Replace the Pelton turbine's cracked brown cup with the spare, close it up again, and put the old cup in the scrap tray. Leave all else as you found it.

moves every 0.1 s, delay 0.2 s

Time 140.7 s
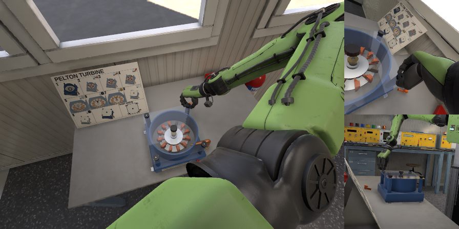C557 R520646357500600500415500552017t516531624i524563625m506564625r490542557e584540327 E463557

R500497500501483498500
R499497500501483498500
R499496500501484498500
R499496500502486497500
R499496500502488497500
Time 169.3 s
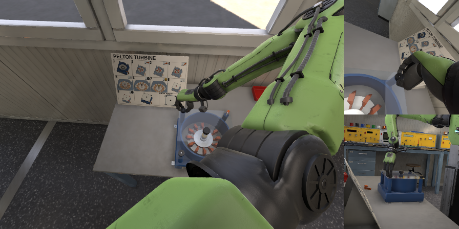C557 R513643349500600501414500552014t515531624i524563625m505557625r490542556e581538328 E463557

hold
hold
R499501496499496500500
R499501496498491501500
R499501496498487500500
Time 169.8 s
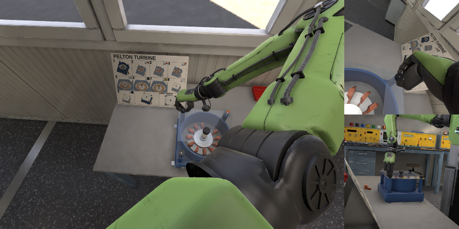C557 R513643349500600501410499545014t514531624i524563625m505557625r490542556e582538328 E463557

R499500496499484500500
R499499496499482499500
R499498496500481498500
R499498496501481498500
R499497495502480498500t506532485i496479492r499501500
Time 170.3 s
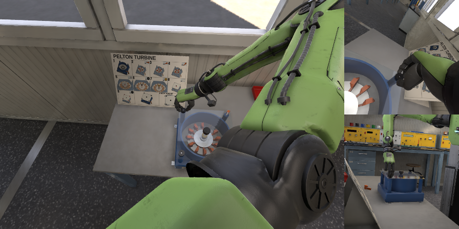C557 R514643349501600500401501516014t514532624i524563625m505558625r490542556e577535331 E463557

R499497495502480497500
R499497495502481497500
R499497495502482497500
R499497495502483497500
R499497495501485497500
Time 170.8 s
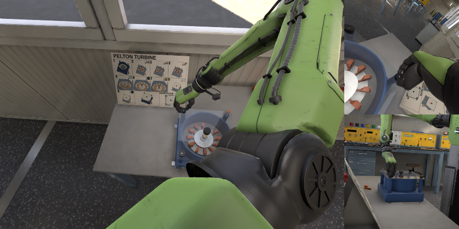C557 R514642348504600505402505482015t515532624i524565626m505559626r489543556e570531334 E463557

R499497495501488497500t504531486i497480493m500483490
R499497495500493498500
hold
hold
hold
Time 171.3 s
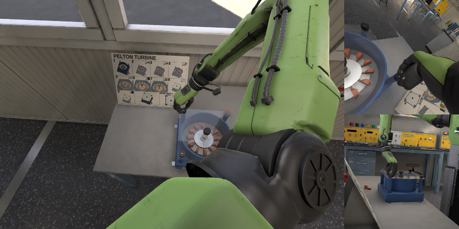C557 R514642348507599508406509466014t512534623i525565626m508561627r489543556e564528337 E463557

Rt504515495i498490497m498489495
Rt501493502i500501500m500499499
Rt502491502i500502500m500501499
Rt502490502i500504500m501502499
Rt502491502i500505500m500503499
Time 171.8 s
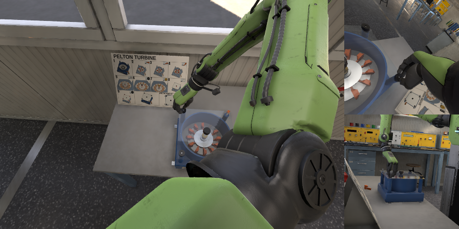C557 R514642348507599508406509466011t510539621i525565626m508564628r489543556e563528337 E463557

Rt503487503i500507500m500509499r500499502
R501502500500500500500t504482503i499508500m499512498r500499505
R500501500t505483502i499504500m498508499
Rt502494500m498502499r501499505
Rt501501500m499498500r501499505
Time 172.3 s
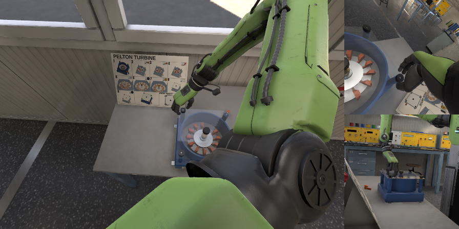C557 R514642348507599508407509466042t514519625i525575626m507576626r489542560e562528338 E463557

Rr500499504
Ri499499499r500499503
hold
hold
R500499500
R500498500
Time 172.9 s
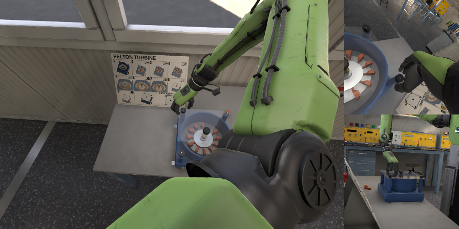C557 R514642348507599508407509466039t516520624i523573625m506574626r490540566e562528338 E463557

R500497500
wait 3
R500500500
R500500500500501500500
R500502500500506500500
R500503500501511500500
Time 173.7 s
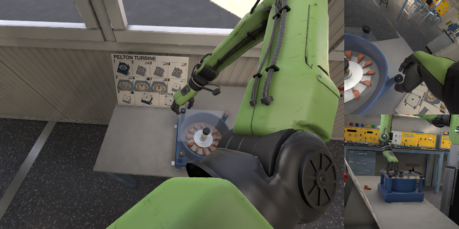C557 R514642348507599508406509466039t516520624i523573625m506574626r490540566e563528338 E463557

R500502501501513501500
R500500501500513501500
R500500500499513502500
R500500500499514502500
R500500500499515502500
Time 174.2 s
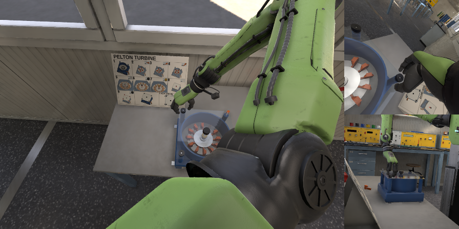C557 R514643348507600507401508485039t516520624i523573625m506574626r490540566e568530336 E463557

R500501500498516502500
R500501500498517502500
R500501500498518502500
R501501500499518502500
R501501500498519501500
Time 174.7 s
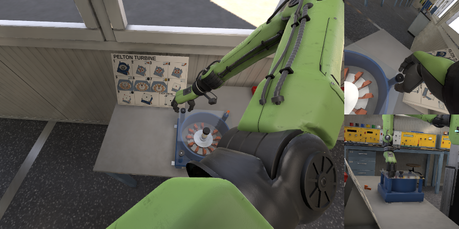C557 R513643348504600502401504514039t516520624i523573625m506574626r490540566e575534332 E463557

R500501501498519501500
R500500501498519501500
R500500501498519500500
R500500500497519499500
R499500500498519498500
